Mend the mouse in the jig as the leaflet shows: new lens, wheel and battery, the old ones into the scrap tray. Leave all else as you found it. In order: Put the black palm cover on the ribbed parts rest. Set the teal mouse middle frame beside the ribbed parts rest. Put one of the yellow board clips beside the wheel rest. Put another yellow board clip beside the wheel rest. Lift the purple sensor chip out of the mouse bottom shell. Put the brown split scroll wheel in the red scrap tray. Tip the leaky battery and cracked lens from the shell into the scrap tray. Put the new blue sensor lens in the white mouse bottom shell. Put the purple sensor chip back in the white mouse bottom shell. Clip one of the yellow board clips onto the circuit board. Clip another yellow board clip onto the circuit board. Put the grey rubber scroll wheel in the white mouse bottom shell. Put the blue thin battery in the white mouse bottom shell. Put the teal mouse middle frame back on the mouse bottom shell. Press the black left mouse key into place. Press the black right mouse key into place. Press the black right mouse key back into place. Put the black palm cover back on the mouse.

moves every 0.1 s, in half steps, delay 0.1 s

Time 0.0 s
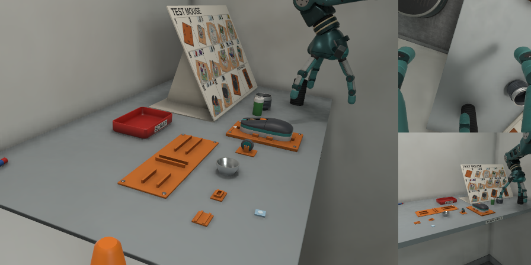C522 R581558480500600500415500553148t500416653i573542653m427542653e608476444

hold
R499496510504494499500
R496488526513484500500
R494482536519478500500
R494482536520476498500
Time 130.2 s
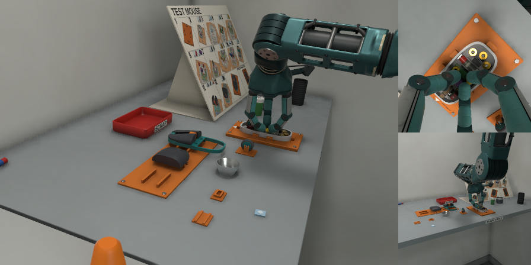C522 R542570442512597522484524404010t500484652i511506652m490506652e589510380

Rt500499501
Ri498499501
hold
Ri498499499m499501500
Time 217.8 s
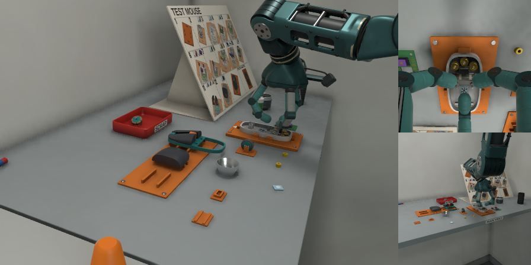C522 R547570442500600500421500438026t500479636i518511636m482511636e584508389

R500502500
R499504502
R499506502499502502500
R500506500
R500506500
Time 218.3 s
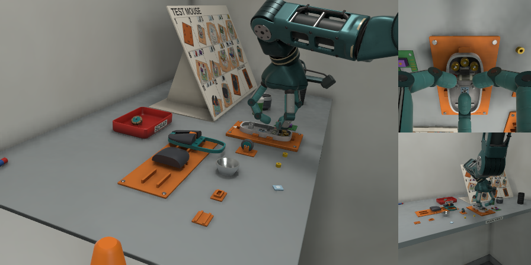C522 R547571442499600500421499439026t500479636i518511636m482511636e584508389

R500506500
R499506502
R499506502
R499504502
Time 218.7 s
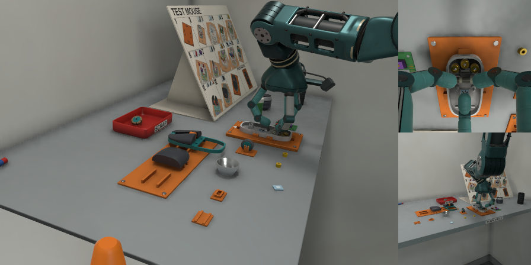C522 R547572442499600500421499439026t500479636i518511636m482511636e584508389

R500504500
R500504500
R500504500
R500504500
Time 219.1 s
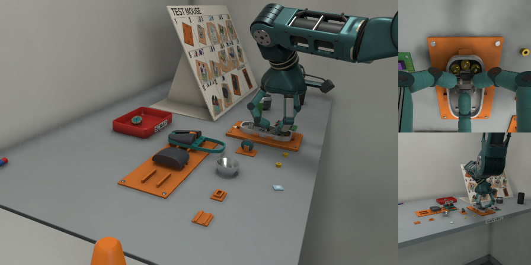C522 R547573443499600500421499439026t500479636i518511636m482511636e584508390

R500506500
hold
hold
hold
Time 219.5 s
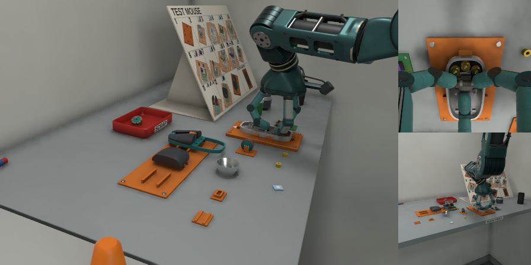C522 R547574443499600500421499439026t500479636i518511636m482511636e584508390

R501500498
R499502497
R499502497
hold
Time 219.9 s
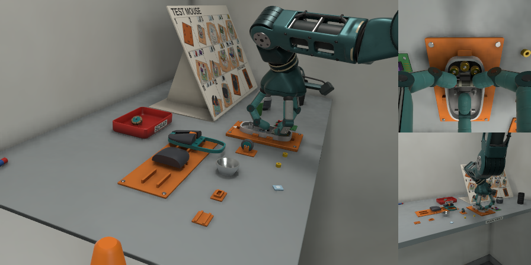C522 R547574442499600500421499439026t500479636i518511636m482511636e584508390

hold
hold
hold
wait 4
Rt500504500i496498500m504498500
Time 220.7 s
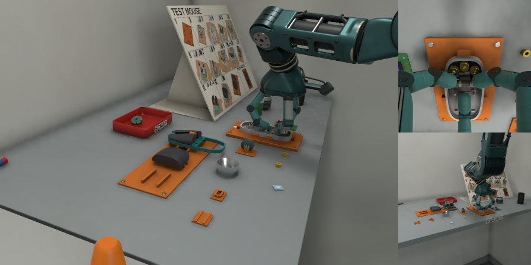C522 R547574442499600500421499439026t500479636i518511636m482511636e584508390

hold
Rt500504500i496498500m504497500
Rt500504500i496498500m504497500
Rt500504500i496498500m504497500
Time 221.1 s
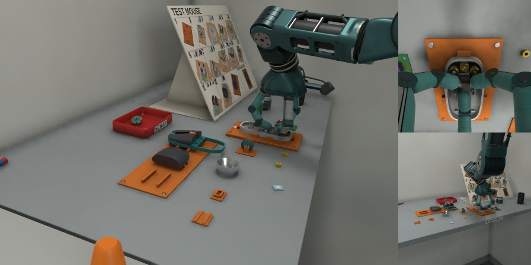C522 R547574442499600500421499439017t500483636i515509636m486508637e584508390

Rt500499500i496498500m504497500
Ri499500500m505497500
hold
Rt500499500m505497500
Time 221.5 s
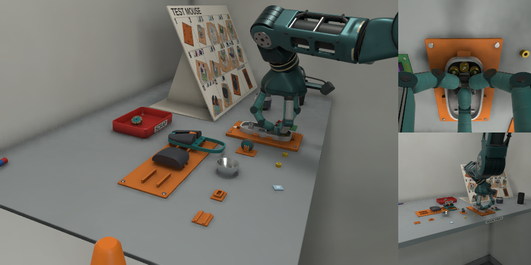C522 R547574442499600500421499439013t500482637i514508637m491505637e584508390

Rt500501500m501500500
Rt500503499i497498498m503499497
Rt500504498i495497497m503498496
hold
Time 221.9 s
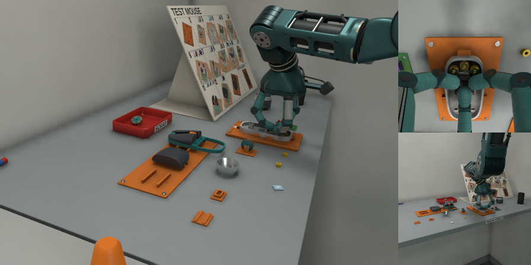C522 R547574442499600500421499439009t500484636i513507636m494504635e584508390

Rm502499499
R500498500t500501500i499499500
R500496500
R500496500t500503502i498499502m501500503
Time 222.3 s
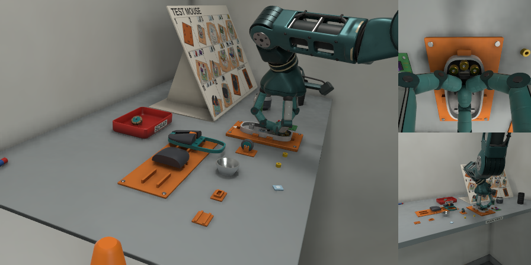C522 R547574442499600500421499439003t500486634i510506634m496503634e584508390

R500496500t500503502
R500496500t500504501i497498501
R500496500t500505500i496497500
R502496501t500505500i495497500
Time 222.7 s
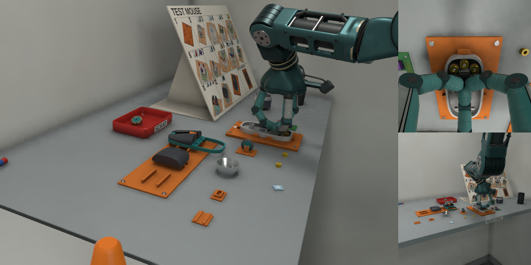C522 R547573442499600500421499439001t500489637i509505637m495503637e584508390

Rt500506499i495497499
Rt500503498i496498497m504498497
Rt500505496i493496494m507496495
hold
R498500499t500503497i495497496m505497496
R498498499t500497498i501501497m498501498
Rt500490499i508505498m490506499
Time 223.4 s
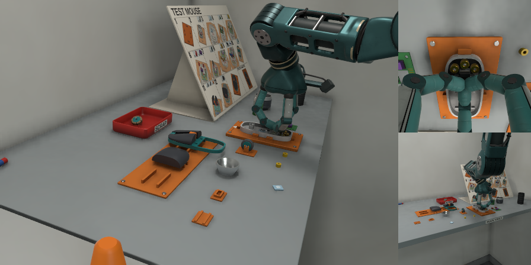C522 R547573442499600500421499439000t500491637i507504638m495503637e584508390

R500498500t500489500i510506499m488507500
hold
Rt500496500
hold
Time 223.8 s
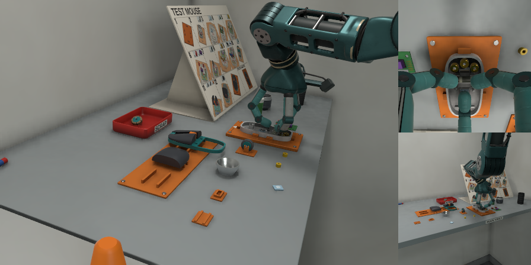C522 R547572442499600500421499439022t500480637i516510636m484509637e584508390

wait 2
R501502498
R501504498
R500504500
R500504500
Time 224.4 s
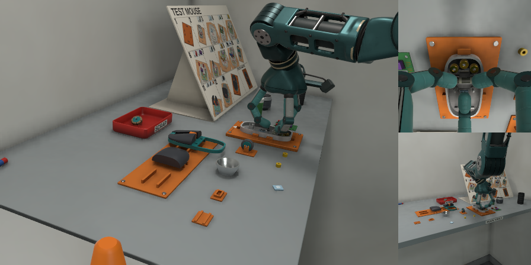C522 R547573442499600500421499439024t500479636i517510636m483510637e584508389

R500504500
R500506500
hold
R500504500
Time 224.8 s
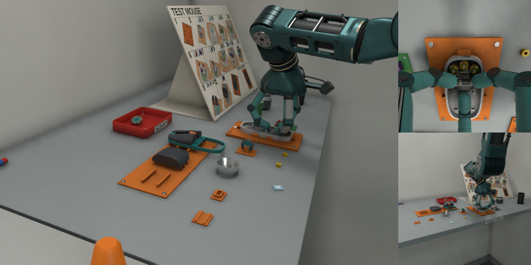C522 R547574442499600500421499439024t500480636i517510636m483510637e584508390

hold
hold
R498502499
hold
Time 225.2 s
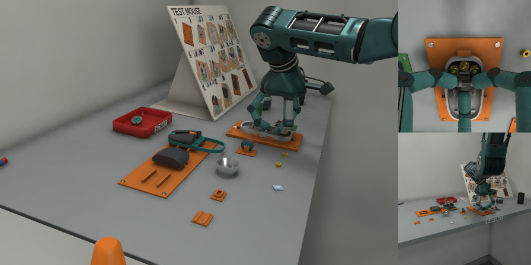C522 R547574442499600500421499439024t500480636i517510636m483510637e584508390

Rt500500501
Ri501501501
hold
Rt500499501
R501504498
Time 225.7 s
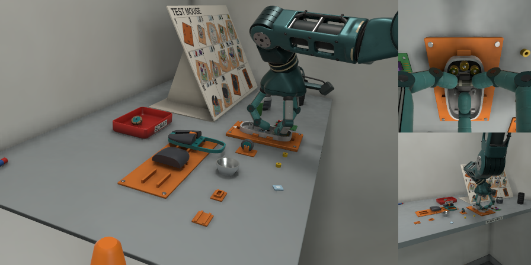C522 R547574442499600500421499439024t500480636i518510636m483510637e584508390

R501506498t500499502
Ri501501502
hold
hold
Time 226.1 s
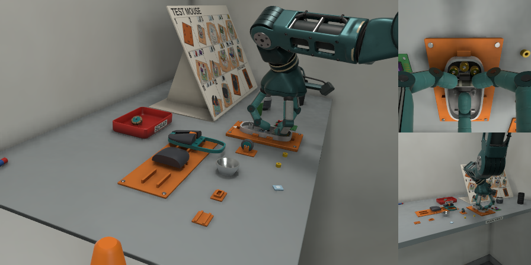C522 R547574442499600500421499439024t500480636i518510636m483510637e584508389

R498506499
Rt500498502
hold
hold
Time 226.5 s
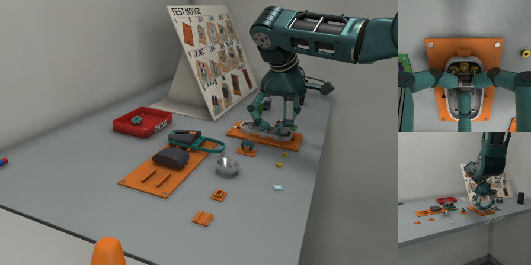C522 R547574442499600500421499439024t500480636i518510636m483510637e584508390

hold
hold
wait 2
R498504499t500501500i499499500m502499499
R498502499t500504498i494497497m506496496
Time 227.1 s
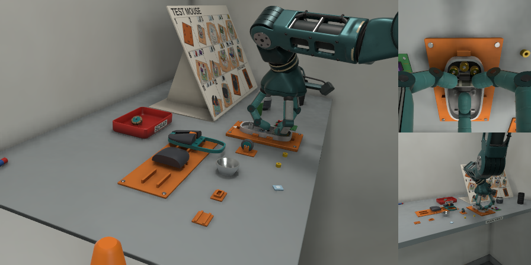C522 R547574442499600500421499439024t500480636i517510636m483510637e584508390

Rt500507496i491495494m510494493
R497502501t500507496i490494494m510494494
Rt500498502i503502503m497502503
hold
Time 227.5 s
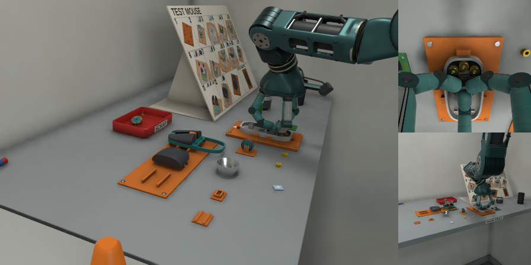C522 R547574442499600500421499439005t500487633i509505631m492505631e584508390

R500500500
hold
Rt500498502
hold
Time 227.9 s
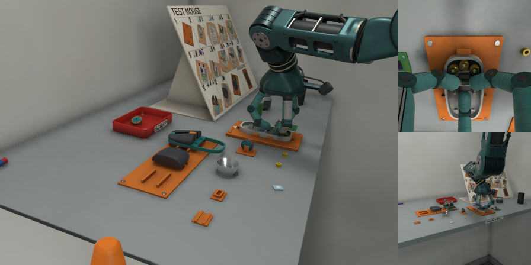C522 R547574442499600500421499439017t500483635i514508636m485509636e584507390

Rt500498502
Ri502501502
Rt500498502i502501502
Ri503501502
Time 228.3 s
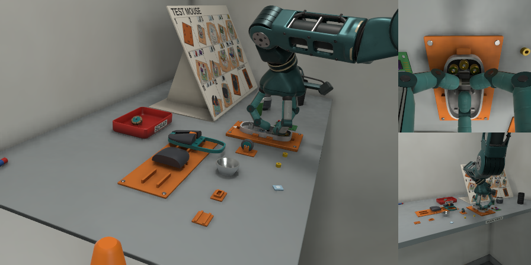C522 R547574442499600500421499439018t500483636i515509636m485509636e584507390

R500504500t500498502
R497504501t500497502
hold
R498502499
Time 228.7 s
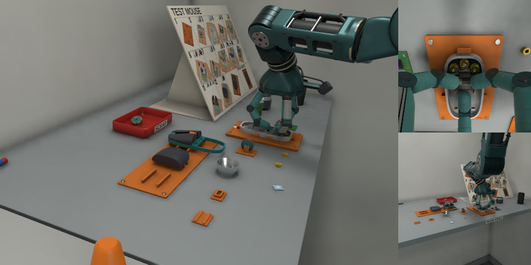C522 R546574442499600500421499439019t500482636i516509636m485509636e583507390

Rt500498502
R499502502
R499502502
R498502499
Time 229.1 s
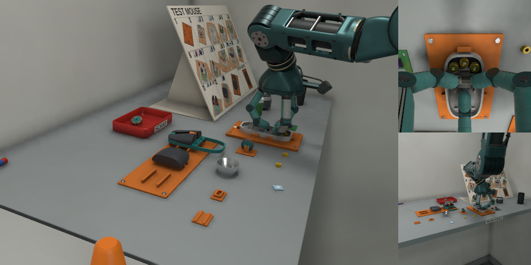C522 R546574443499600500421499439020t500481637i517510637m485509636e583507390

R498500499
R497500501
R497500501t500500501i499500500
R497498501i499499499
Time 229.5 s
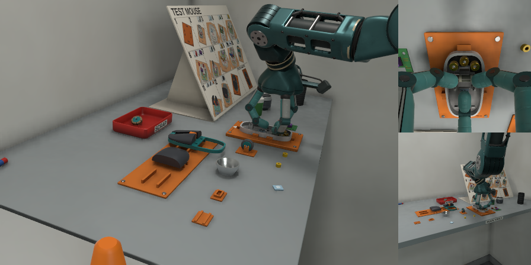C522 R546573443499600500421499439021t500481637i517510638m485509636e583507390

R496498499
Rt500501499
R500500500
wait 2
R502498501t500499499i501500500m498501500
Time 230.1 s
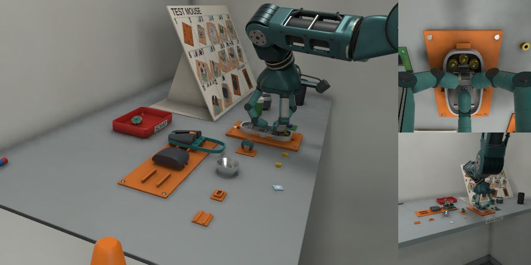C522 R545573443499600500421499439020t500482637i516509637m485509636e582507391

R504498499501500498500
R505500497497500495500
R505500497496500492500
R504500499497500491500
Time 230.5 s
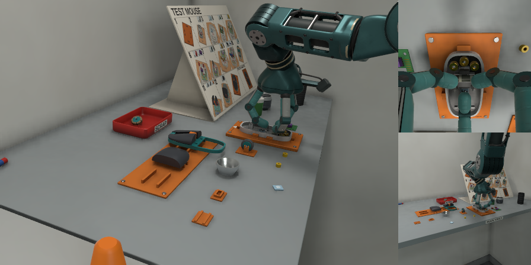C522 R546573442502600499421501439022t500481636i517510637m483510636e582507391

R505500497497500491500
R505502497
R503504499
R502504501
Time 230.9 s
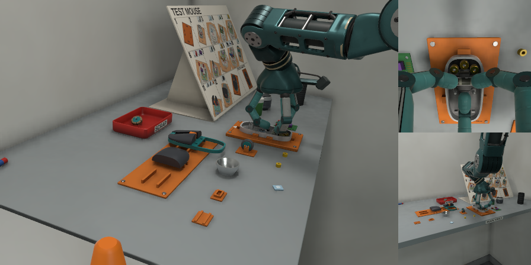C522 R547573442507600497421504439022t500481636i517510637m483510636e580506392

R500504500
R500504500
R500504500
hold
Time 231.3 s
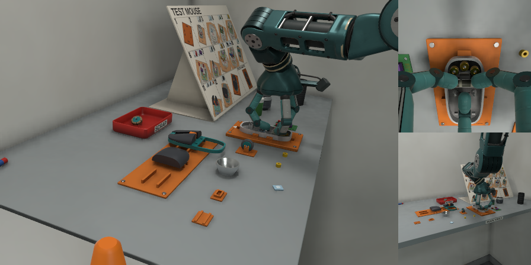C522 R547574442507600497421504439022t500481636i517510636m483510636e580506392

R500504500
hold
hold
hold
hold
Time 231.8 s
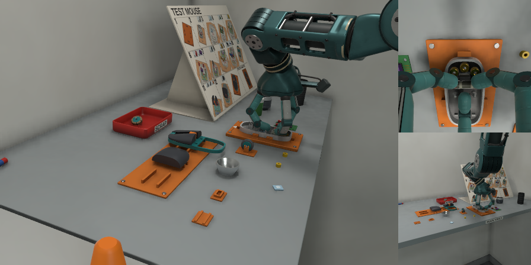C522 R547575442507600497421503439022t500481636i517510636m483510636e580506392

Rt500502501i499499501m501499500
Rt500505500i496498500m504498500
R497502501t500505500
Rt500505500i496497500m504498500
Rt500504500i495497500m504498500
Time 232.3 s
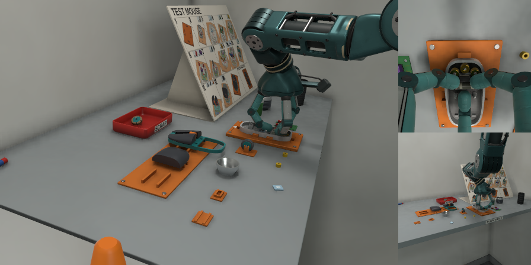C522 R548575442507600497421504439016t500483637i515509637m486508636e580506392

Rt500499500i500500499m504498500
Rt500499499i500500499m504497500
Rt500502498i497498498m501499499
Rt500505498i494497497m503498497
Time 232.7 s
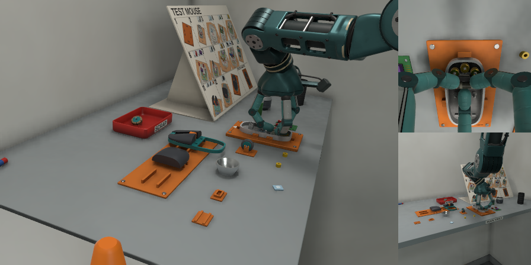C522 R548574442507600497421504439015t500483637i515509637m489507637e580506392

hold
Rt500504498
hold
Rt500502499i496498499m503498499
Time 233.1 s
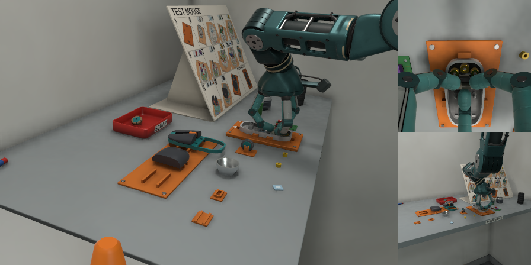C522 R548574442507600497421504439014t500485637i514508637m488507636e580506392

Rt500501500i499499500m501500500
Rt500499500i501500500m499500500
Rt500498500i501501500m499501500
Rt500497500i502501500m498501500
Ri502501500m497502500
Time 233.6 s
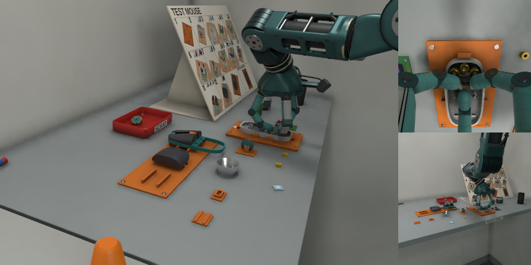C522 R548575442507600497421504439015t500484636i515509636m488507636e580506392

R495500503500500500500t500497501i502501501m498501500
Ri502501501
Rt500497501
Ri502501500
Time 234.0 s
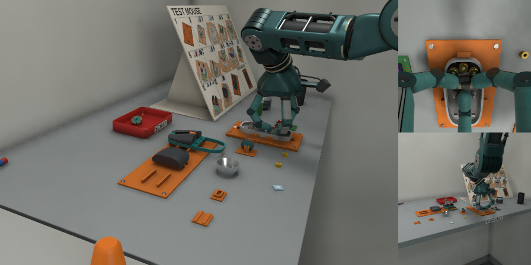C522 R547575442507600497421504439020t500481637i517510637m485508636e580506392

hold
hold
hold
R496500501501500503500t500501500
R496500501503500505500
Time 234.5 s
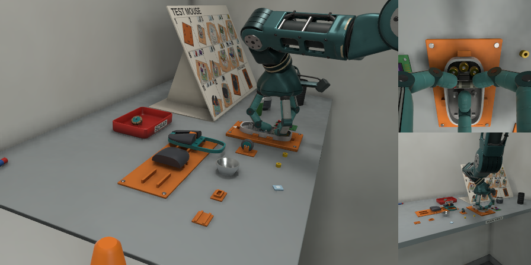C522 R547575442507600497421504439022t500480637i519511637m486508636e580506392

R496500501502500507500i499500500
R496502501502500507500
Rt500502500i499499500
Ri498499500
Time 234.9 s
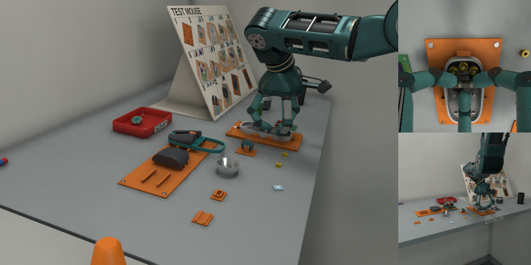C522 R547574442503600498421501439023t500479637i519511637m486508636e582507391

R495502503t500503500
hold
Rt500503499
Ri498499500
hold
Ri498499499
